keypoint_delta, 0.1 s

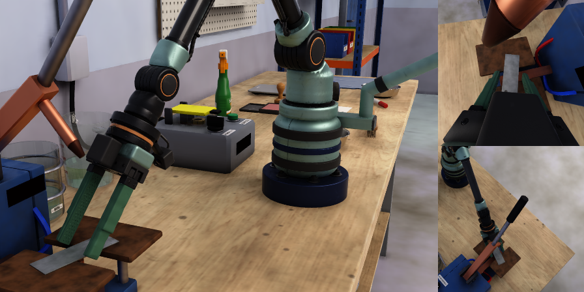R -178 306 595, -40 80 -46, -75 0 66, 50. Camera 401, 0 29 96, 100 0 0

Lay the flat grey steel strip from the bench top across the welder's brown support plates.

R500500501503499496497499502
